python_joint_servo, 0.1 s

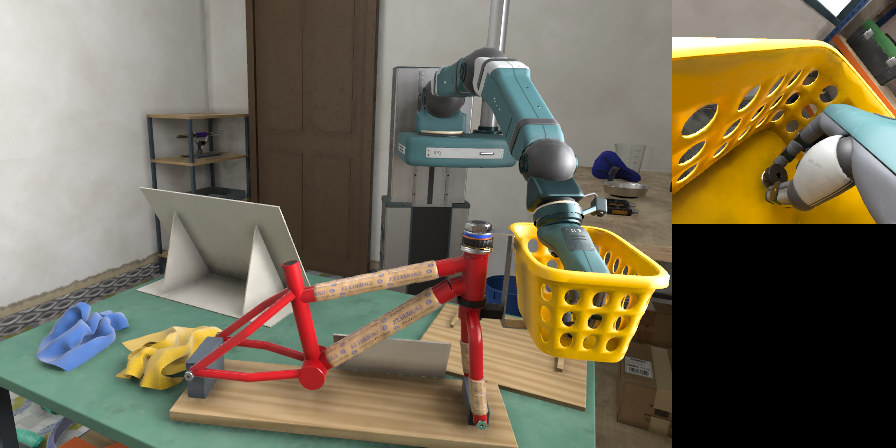R joints -1 76 44 23 0, 837 25 934, 0 0 -100, 100 1 0, 8, tips 9 29 125, 16 61 125, 7 44 70. Torso joints 756. Base. Camera 1439 -322 1234, -97 2 -26, 2 100 2
arm.servo_j([-0.012, 1.319, 0.776, 0.402, -0.003])
arm.gripper.move(0.008)
arm.move_thumb(0.009, 0.029, 0.125)
arm.move_index(0.016, 0.061, 0.125)
arm.move_middle(0.007, 0.044, 0.070)
torso.move(0.756)
base.move(0.000, 0.000, 0.000)

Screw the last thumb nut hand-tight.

arm.servo_j([-0.010, 1.319, 0.776, 0.404, -0.002])
arm.gripper.move(0.013)
arm.move_thumb(0.016, 0.025, 0.125)
arm.move_index(0.015, 0.066, 0.125)
